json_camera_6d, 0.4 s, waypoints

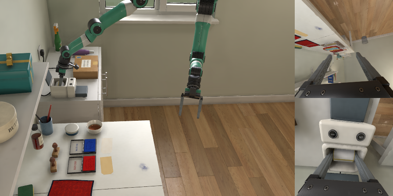R -563 -85 1958, -29 79 54, 10 58 -81, 64. L 212 84 1535, -19 91 -36, 98 16 -12, 80. Base. Camera 1169, 6 -81 -58
{"right": {"position": [-0.563, -0.085, 1.958], "rotation": [0.953, 0.176, 0.248, 0.103, 0.582, -0.807], "gripper": 0.064}, "left": {"position": [0.212, 0.084, 1.535], "rotation": [0.057, 0.379, 0.924, 0.980, 0.156, -0.124], "gripper": 0.080}, "base": [0.000, 0.000, 0.000]}

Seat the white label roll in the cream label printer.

{"right": {"position": [-0.563, -0.086, 1.958], "rotation": [0.952, 0.178, 0.249, 0.102, 0.581, -0.807], "gripper": 0.079}, "left": {"position": [0.212, 0.085, 1.535], "rotation": [0.057, 0.378, 0.924, 0.980, 0.156, -0.124], "gripper": 0.080}, "base": [0.000, 0.000, 0.000]}
